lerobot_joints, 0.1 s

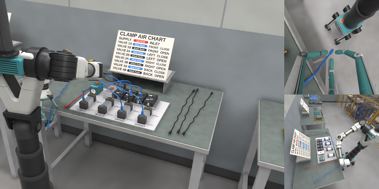R joints 65 5 -97 74 -105 83 134, 386 113 797, -16 -8 -98, -47 88 0, 28, tips 0 -21 199, 17 10 199, -18 10 199. Torso joints 457. Base. Camera -934 -678 1803, 86 14 -48, 18 -98 5
{"j1.pos": 64.9, "j2.pos": 4.7, "j3.pos": -96.7, "j4.pos": 74.0, "j5.pos": -105.0, "j6.pos": 82.7, "j7.pos": 134.3, "grip.pos": 16, "thumb_x.pos": 0.0, "thumb_y.pos": -21.4, "thumb_z.pos": 199.0, "index_x.pos": 17.4, "index_y.pos": 10.2, "index_z.pos": 198.8, "middle_x.pos": -17.6, "middle_y.pos": 9.9, "middle_z.pos": 198.7, "t1.pos": 456.7, "forward.pos": 0.0, "left.pos": 0.0, "turn_left.pos": 0.0}

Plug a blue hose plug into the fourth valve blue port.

{"j1.pos": 64.0, "j2.pos": 2.5, "j3.pos": -98.3, "j4.pos": 71.5, "j5.pos": -107.6, "j6.pos": 82.4, "j7.pos": 137.7, "grip.pos": 14, "thumb_x.pos": 0.0, "thumb_y.pos": -19.5, "thumb_z.pos": 198.9, "index_x.pos": 15.3, "index_y.pos": 8.9, "index_z.pos": 198.7, "middle_x.pos": -15.7, "middle_y.pos": 8.8, "middle_z.pos": 198.6, "t1.pos": 456.7, "forward.pos": 0.0, "left.pos": 0.1, "turn_left.pos": 0.0}
